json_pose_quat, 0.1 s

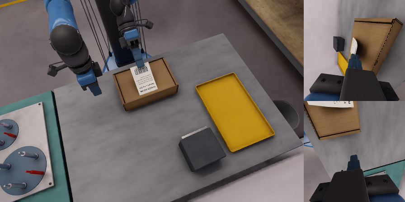R 527 -184 143, 17 0 -98, 98 1 17, 0. L 461 1 124, 82 1 -57, -57 -1 -82, 0. Base. Camera 887 -84 724, -40 11 -91, 35 94 -4
{"right": {"position": [0.527, -0.184, 0.143], "rotation": [0.061, 0.699, 0.710, 0.062], "gripper": 0.000}, "left": {"position": [0.461, 0.001, 0.124], "rotation": [0.328, -0.631, 0.624, -0.325], "gripper": 0.000}, "base": [0.000, 0.000, 0.000]}

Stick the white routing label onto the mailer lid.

{"right": {"position": [0.526, -0.184, 0.143]}, "left": {"position": [0.457, 0.001, 0.110]}}
